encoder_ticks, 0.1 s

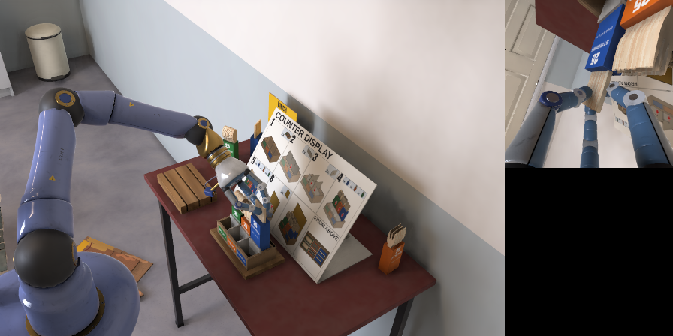R joints -58 63 -68 100 -1 48 12, 539 -93 979, 6 -83 -56, 99 -1 11, 10, tips 0 -3 144, 13 13 148, -13 11 148. Torso joints 536. Base. Camera -109 -731 1812, 55 57 -61, 72 -69 1
1386,2759,1278,3190,2037,2597,2183,10,0,-3,144,13,13,148,-13,11,148,536,0,0,2048

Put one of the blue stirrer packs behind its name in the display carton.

1390,2770,1287,3192,2042,2588,2191,8,0,18,128,4,-7,140,-4,-7,140,536,0,0,2048
